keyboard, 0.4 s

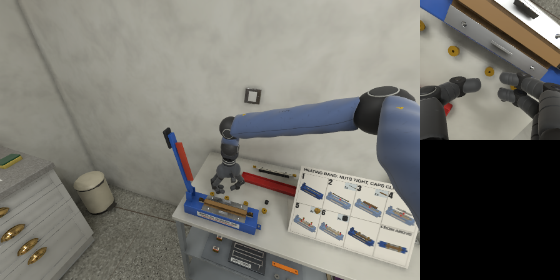R 84 687 612, 0 100 1, -99 1 -13, 29, tips 0 -26 159, 15 25 160, -15 25 160. Camera 767, 0 54 84, 100 0 0

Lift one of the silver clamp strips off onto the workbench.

> a6 r26 s52 q44
